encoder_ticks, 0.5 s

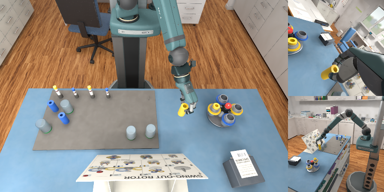R joints -24 39 95 8 0, 640 278 199, 2 1 -100, 91 40 2, 26, tips 14 26 124, 21 65 125, 4 68 125. Torso joints 748. Base. Camera 1039 51 862, -56 5 -83, 2 100 4
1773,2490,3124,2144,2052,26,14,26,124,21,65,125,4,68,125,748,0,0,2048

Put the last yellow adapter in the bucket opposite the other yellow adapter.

1655,2552,2987,2216,2057,11,16,40,121,20,56,123,4,63,123,748,0,0,2048
